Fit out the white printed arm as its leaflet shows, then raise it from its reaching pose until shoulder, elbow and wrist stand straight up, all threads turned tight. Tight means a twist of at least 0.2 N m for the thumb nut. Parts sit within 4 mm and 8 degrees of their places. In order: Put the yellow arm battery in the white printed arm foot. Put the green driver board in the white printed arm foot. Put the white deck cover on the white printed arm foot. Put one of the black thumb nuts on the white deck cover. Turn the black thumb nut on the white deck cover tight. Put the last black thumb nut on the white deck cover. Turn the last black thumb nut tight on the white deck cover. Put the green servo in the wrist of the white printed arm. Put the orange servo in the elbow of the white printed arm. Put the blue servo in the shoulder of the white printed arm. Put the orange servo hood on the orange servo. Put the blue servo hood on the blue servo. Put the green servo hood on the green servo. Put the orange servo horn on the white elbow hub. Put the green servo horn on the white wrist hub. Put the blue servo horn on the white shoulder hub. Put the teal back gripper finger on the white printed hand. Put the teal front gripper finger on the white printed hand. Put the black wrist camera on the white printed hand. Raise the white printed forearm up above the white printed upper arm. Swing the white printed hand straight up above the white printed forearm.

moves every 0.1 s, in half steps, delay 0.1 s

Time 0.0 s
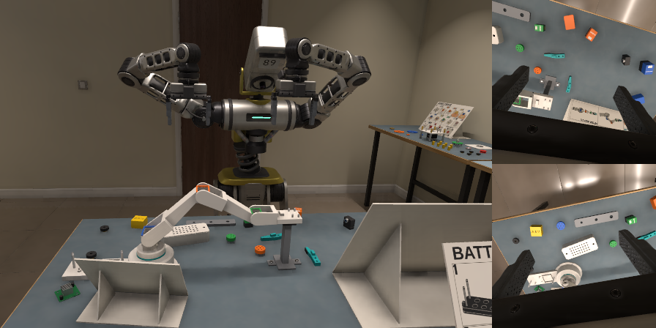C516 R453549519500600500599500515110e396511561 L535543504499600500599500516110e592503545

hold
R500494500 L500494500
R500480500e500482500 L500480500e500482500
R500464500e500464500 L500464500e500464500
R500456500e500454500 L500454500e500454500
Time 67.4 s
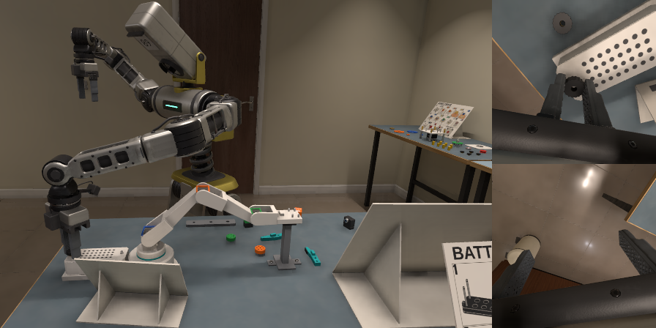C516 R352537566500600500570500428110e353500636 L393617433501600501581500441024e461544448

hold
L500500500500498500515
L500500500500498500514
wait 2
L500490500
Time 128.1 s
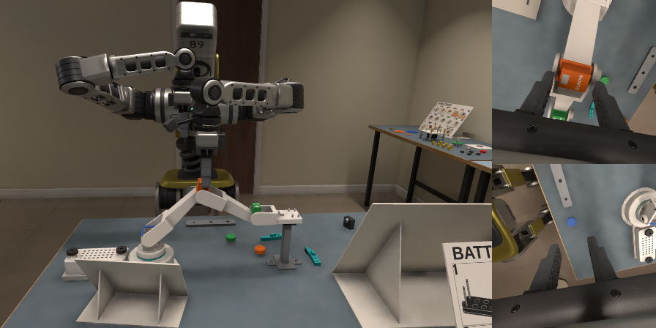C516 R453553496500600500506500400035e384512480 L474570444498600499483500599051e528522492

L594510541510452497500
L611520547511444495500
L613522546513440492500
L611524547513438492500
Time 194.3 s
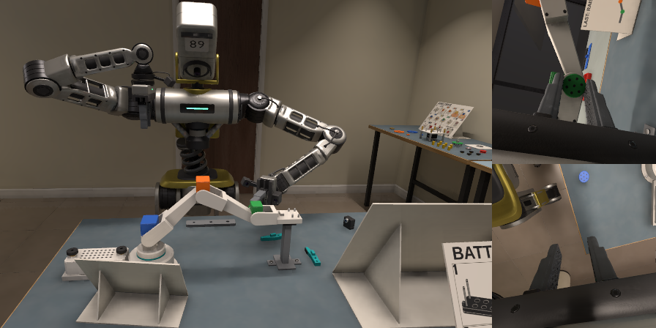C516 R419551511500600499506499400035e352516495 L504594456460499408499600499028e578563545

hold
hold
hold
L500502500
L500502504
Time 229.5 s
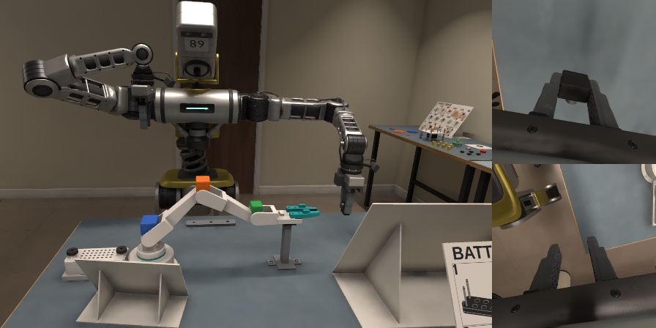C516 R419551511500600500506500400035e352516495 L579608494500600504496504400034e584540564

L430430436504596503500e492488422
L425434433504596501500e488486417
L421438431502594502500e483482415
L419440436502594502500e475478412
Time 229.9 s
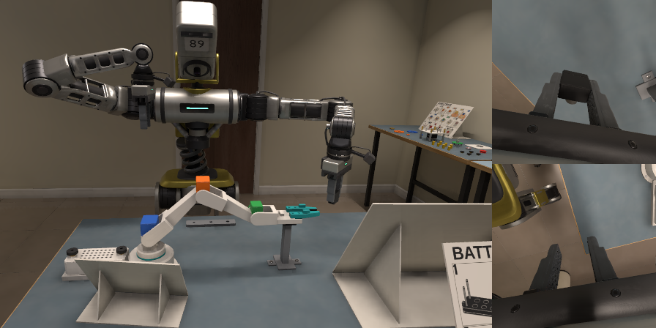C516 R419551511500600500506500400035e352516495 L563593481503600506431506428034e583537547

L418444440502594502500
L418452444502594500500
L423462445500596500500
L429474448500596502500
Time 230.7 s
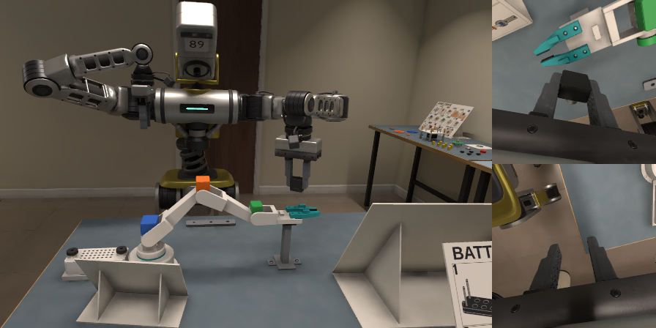C516 R419551511500600500506500400035e352516495 L532577458506600502418504558034e568531516

L466518466501592508500e479506474
L474522473499580508500
L483524480499564506500
L491528489499536504500
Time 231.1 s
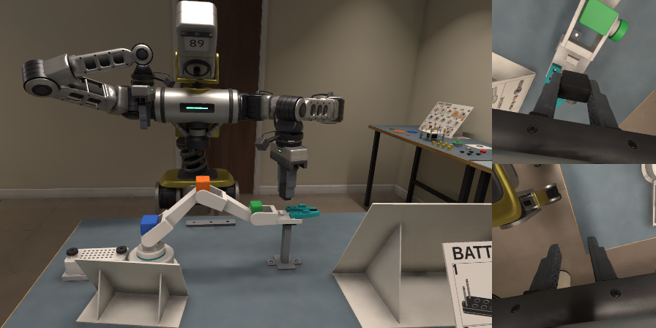C516 R419551511500600500506500400035e352516495 L524581451501600500471500596034e563532510

L497532494500514500500
L500522498
L500506500500500500500
hold
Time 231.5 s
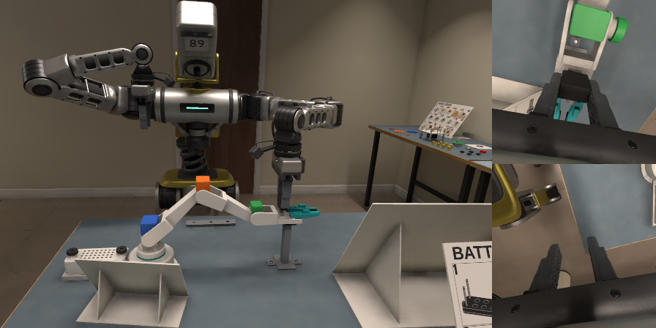C516 R419551511500600500506500400035e352516495 L523586449500600500488500599034e562535509

hold
L500502500
L500506500
L498510500
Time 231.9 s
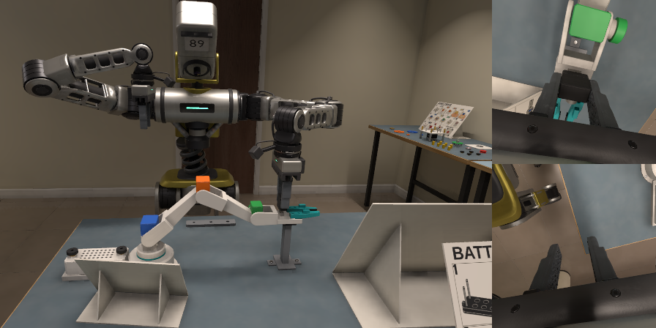C516 R419551511500600500506500400035e352516495 L523587449499600500487500599034e562535509

L498510498
L498510498
L500512500
L500512500
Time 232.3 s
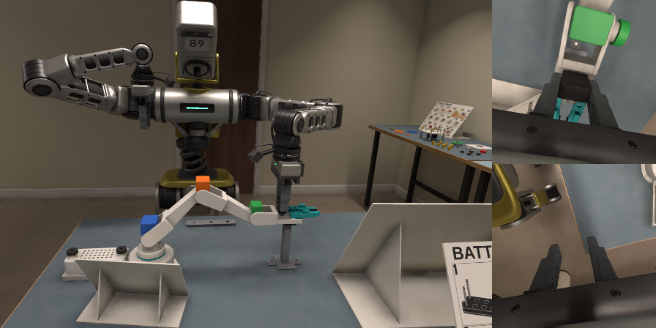C516 R419551511500600500506500400035e352516495 L522589449499600500487500599034e562536509

L502512500
L500516500
L500520500500500500500
L500514500
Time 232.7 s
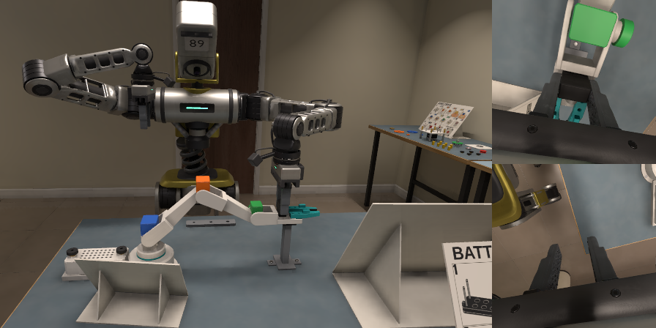C516 R419551511500600500506500400035e352516495 L523591449499600500487500599034e562537509

L498518500
L500522500
L500502498500500500500
hold
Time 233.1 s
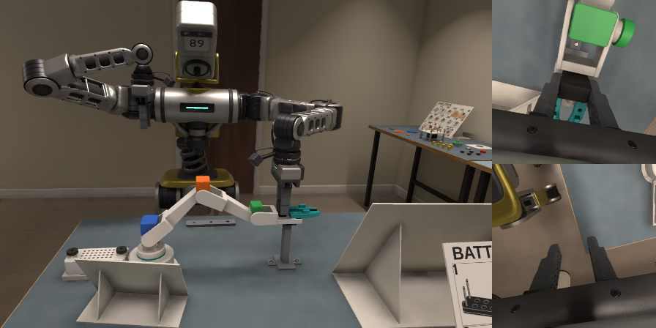C516 R419551511500600499506499400035e352516495 L523591449499600499487501599034e562537509

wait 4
L498500500
hold
hold
hold
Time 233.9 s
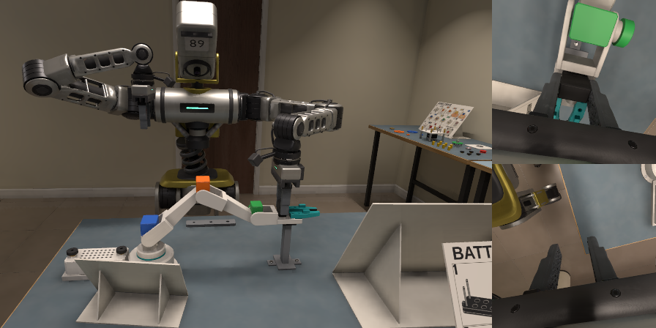C516 R420551511500600500506500400035e352516495 L523591449499600499487501599034e562537509

L498498500500500500517
hold
hold
L502500500
R494500487496502499500 L502484500
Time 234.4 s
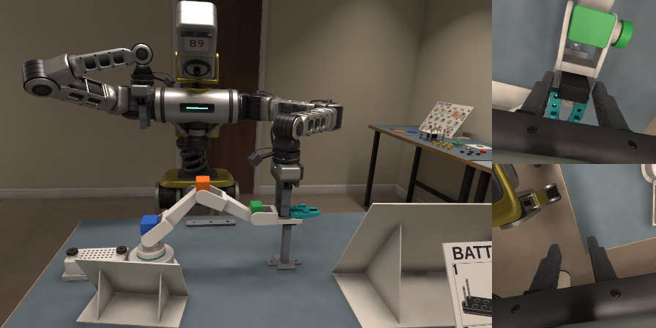C516 R419551511500600500506500400035e352516495 L522591449499600499487501599051e562537509

R483498464489504495500 L502454500
R470496437483504490500 L489422507505498507505
R461494414476504485500 L470402520515496522500
R456492403471502481500 L452404532523492537500
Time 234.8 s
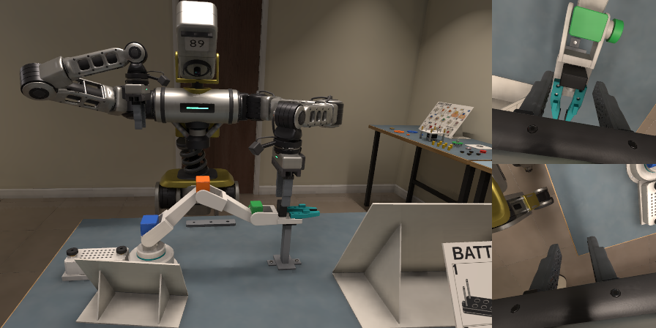C516 R416551503503600492504492400035e346519499 L522581450497600501487499599056e562534509

R449492398469498482500 L439420542529486551500
R449490400470496486500 L433438545529482557500
R452488407471498492500 L433452543530478559500
R462488424473498495500 L434460538528472559500
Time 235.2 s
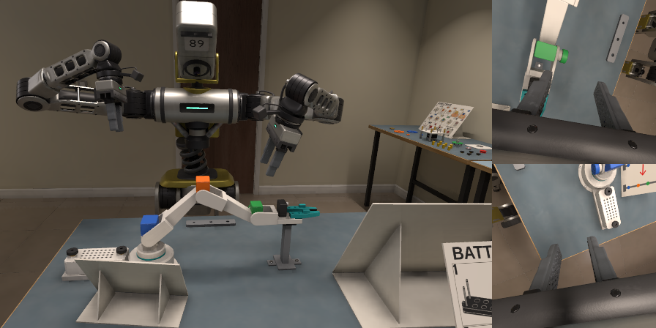C516 R405549482516595472502472404035e334529513 L510563458463591517482475595056e562532510

R475492445480498499500 L438464534525466557500
R486494468488500500500 L441468528523460556500e538532548
Re499496506 L448474519523452554500
L457482511522448550500
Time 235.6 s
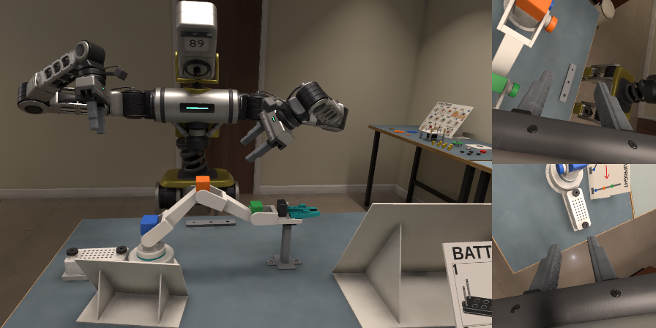C516 R399547470518590459502458409035e331532519 L496555466426564518477449583056e569539517

L466486504520444546500
L473492497520442544500
L479496493522442544500
L485502490526444545500
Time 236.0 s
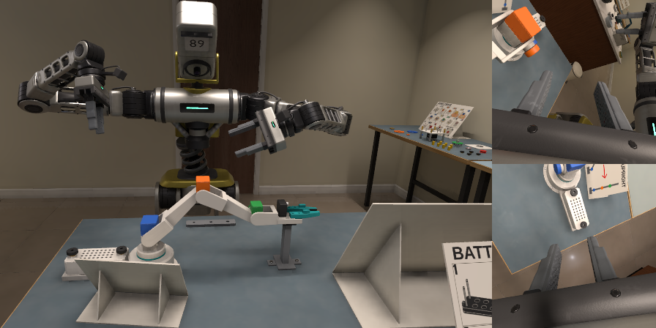C516 R399547470518589459502458409035e331532519 L488552467406534491468428562056e577545532

L490508487528444545500
L496516484530446545500
L500524484534448544500
L502534484538448544500
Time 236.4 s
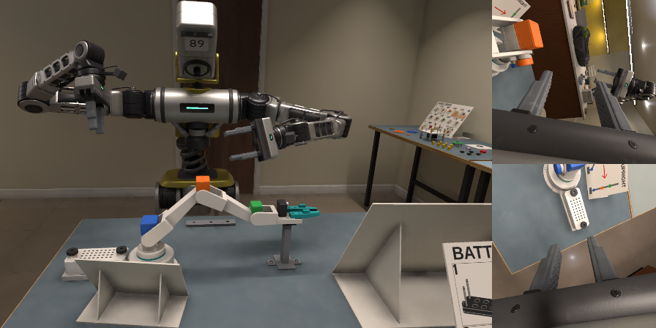C516 R399547470518589459502458409035e331532519 L486553464410508457476408532056e581550543

L502544484539446541500
L504552483539444539500
L504556485539444537500
L506560487534442534500
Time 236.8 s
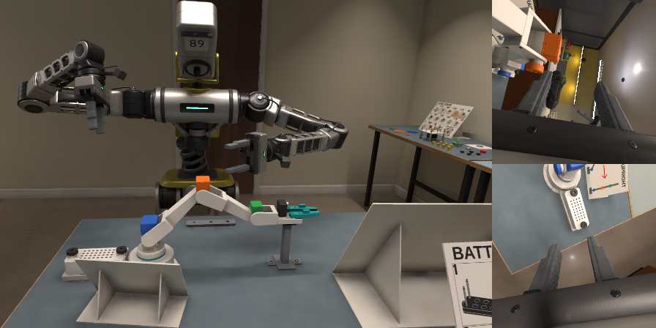C516 R399547470518589459502458409035e331532519 L486562461433501426501400498056e579561547

L507562489526440531500
L509564491518436532500
L511562493510434531500
L511558493501438528500e387610512
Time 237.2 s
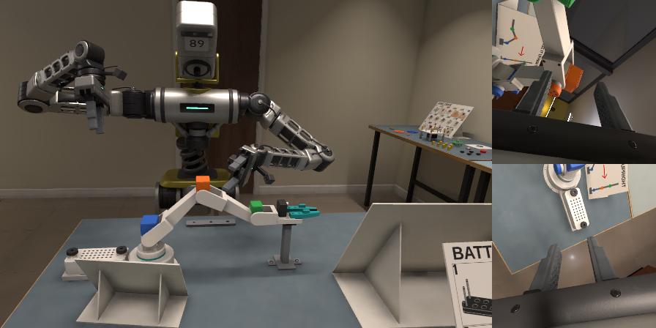C516 R399547470518589459502458409035e331532519 L488575459469507405530406484056e566584546

L509550493493446523500e393584515
L505538491490458515500e415556511
L504522483493476507500
L502508482496490502500
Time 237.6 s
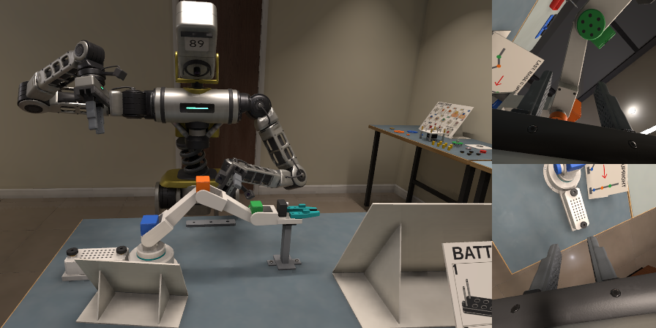C516 R399547470518589459502458409035e331532519 L490586457508502400550413502056e544603550

L502502488
hold
L500500500500500500500
hold
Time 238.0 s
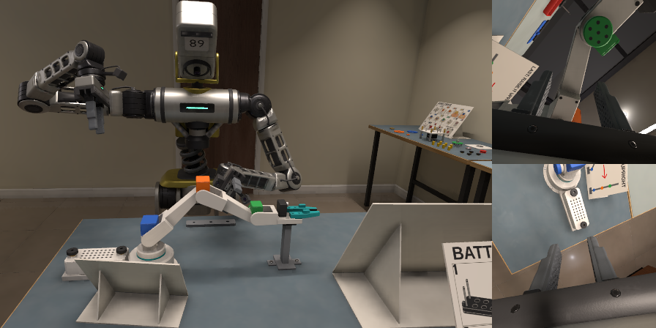C516 R399547470518589459502458409035e331531519 L490587455513501401551414506056e541604548

hold
L502500482
L505500463
L506500455
L507498457
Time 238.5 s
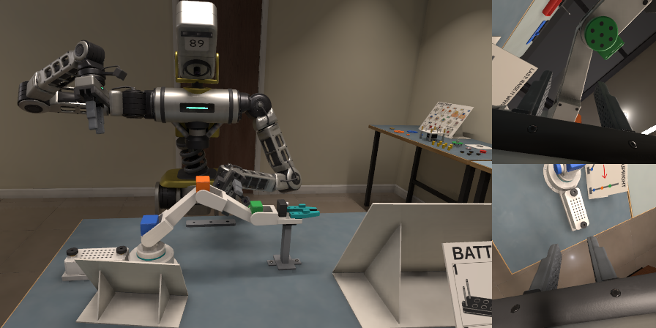C516 R399547470518589459502458409035e331531519 L491587450513501401550414506056e541604546

R500500500 L506498465
L503498473500500502500
L502500486
hold
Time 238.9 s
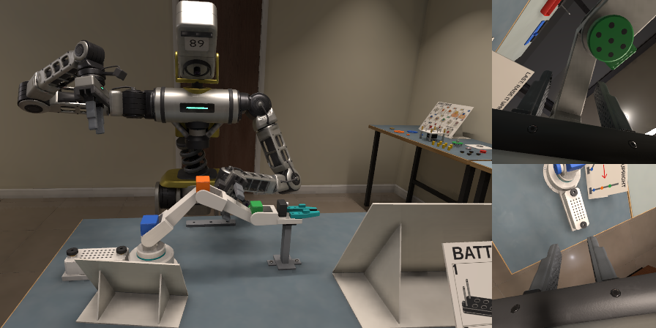C516 R399547470518589459502458409035e331532519 L491587442513501401551414506056e539603541

L500500500
L500500500500500500460
L500500500500500500460
L500500500500500500460
L500498500500500500471
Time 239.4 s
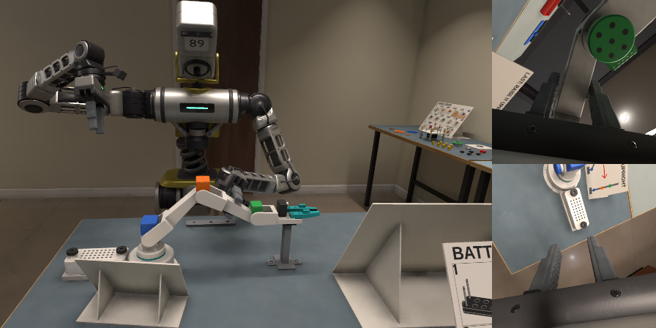C516 R399547470518589459502458409035e331532519 L491587442513501401551414506029e539603541

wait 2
L500490500501500492500
L498480500502500482500
L498470500503500475500
L496468500503502475500
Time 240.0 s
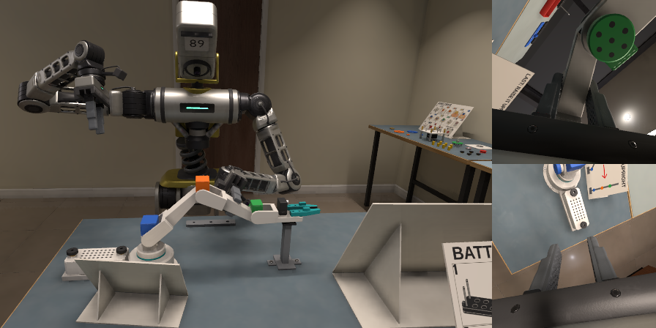C516 R399547470518589459502458409035e331532519 L491586442513501401547412505030e539603540

L496464499501502474500
L494462499501502474500
L492460499502502471500e508482471
L490460499502502471500e508482469
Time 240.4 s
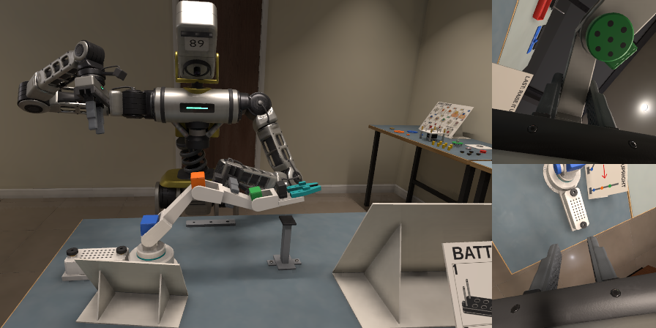C516 R399547470518589459502458409035e331532519 L490579442513501401529404503030e540600535

L490460499502502469500e504482467
L488458500502502469500e500484468
L484458498502502469500e496482466
L482458498502500468500e493480463
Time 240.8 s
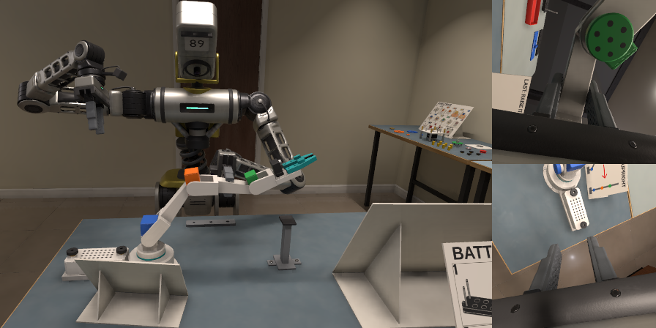C516 R399547470518589459502458409035e331532519 L488572442513501401506400500030e540597528

L480458499502500468500
L478458499502502466500
L476458499504502465500
L471458498504502465500
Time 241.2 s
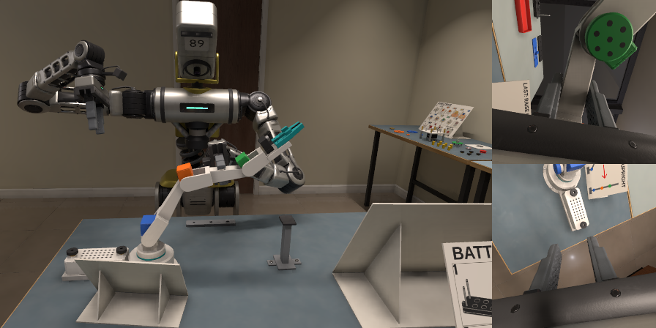C516 R399547470518589459502458409035e331531519 L483564441514501401481402497030e538593520

L469460498504502465500
L468460498504500465500
L466462498504500465500
L466464498504502465500
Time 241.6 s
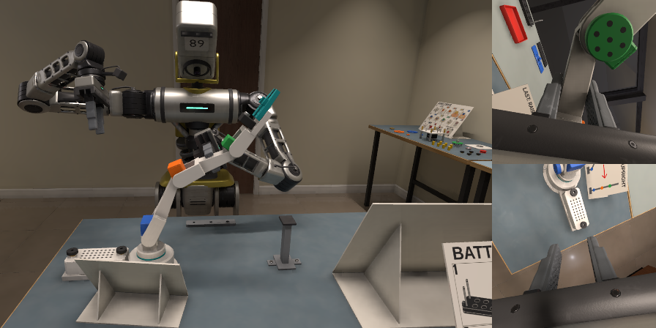C516 R399547470518589459502458409035e331531519 L477556440514501401456411493030e533587511

L463466497504502465500
L459468497504502465500
L459470497504502465500
L459472497504502465500
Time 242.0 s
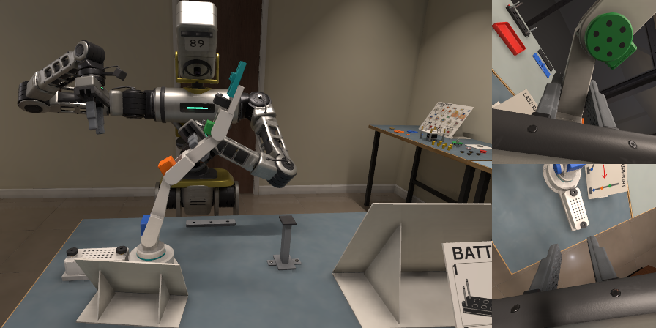C516 R399547470518589459502458409035e331531519 L469550440514500401434426491030e526581504

L459474497504502467500
L459476497504502467500
L459478497504502467500
L459480497502502469500
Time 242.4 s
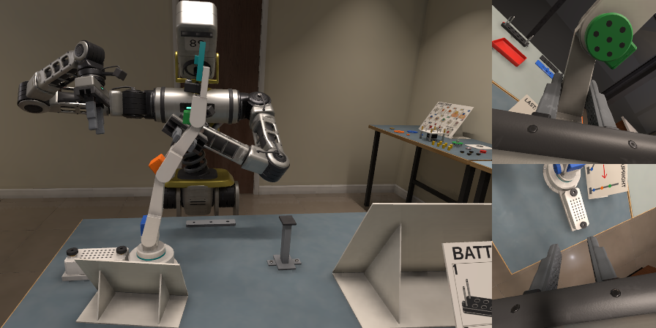C516 R399547470518589459502458409035e331531519 L460545438514500401417445489030e520574498

L459482497502502469500
L459484497502502469500
L461486497502502471500
L463488497503502473500
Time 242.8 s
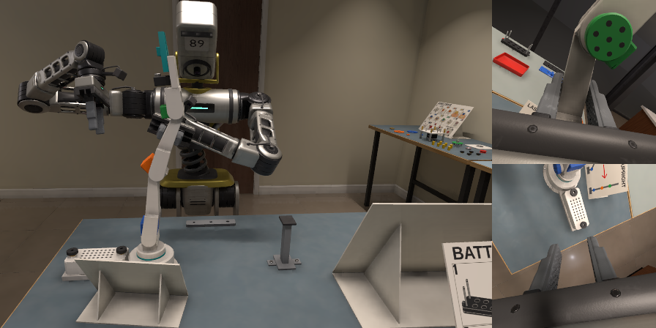C516 R399547470518589459502458409035e331531519 L452542437514499401407466488030e513568494

L466490498503502473500
L468492498503502475500
L469494498503502477500
L473494497503502479500
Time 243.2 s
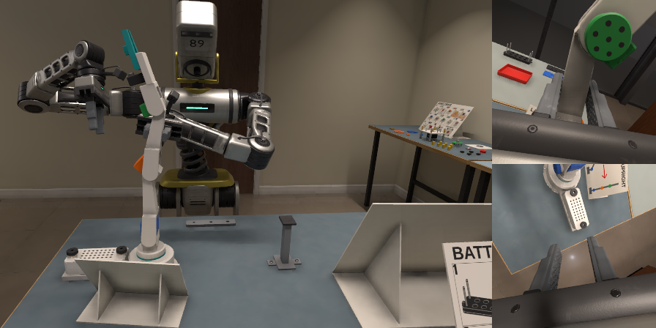C516 R399547470518589459502458409035e331531519 L445541437513499401402484487030e507563492

L482496500
hold
L498496502500500498500
hold
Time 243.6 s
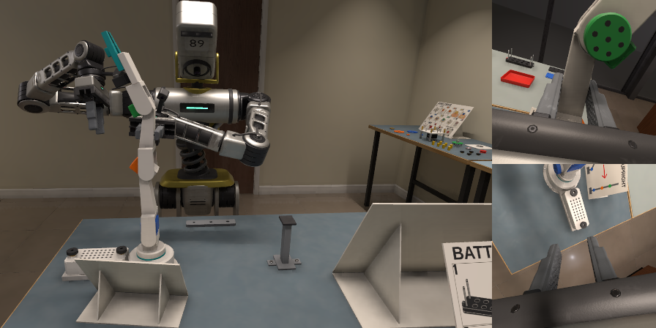C516 R399547470518589459502458409035e331531519 L441541436513499401401493487030e504561491

L498500502500500498525
hold
hold
hold
L502504504
